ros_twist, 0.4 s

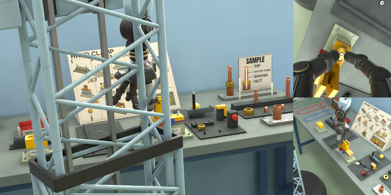R 285 -365 109, 0 0 -100, 100 5 0, 7, tips 0 -17 176, 30 125 157, 0 13 176, -30 124 157. Camera -952 478 585, 79 -55 -28, -59 -81 -7

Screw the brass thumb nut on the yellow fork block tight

twist: {linear: {x: -0.001, y: -0.001, z: -0.001}, angular: {x: 0.00, y: 0.00, z: -2.09}}
gripper: {position: 0.014}
thumb: {thumb_x: 0.000, thumb_y: -0.003, thumb_z: 0.000}
index: {index_x: 0.000, index_y: 0.000, index_z: 0.000}
middle: {middle_x: 0.000, middle_y: 0.005, middle_z: 0.004}
ring: {ring_x: 0.000, ring_y: 0.000, ring_z: 0.000}
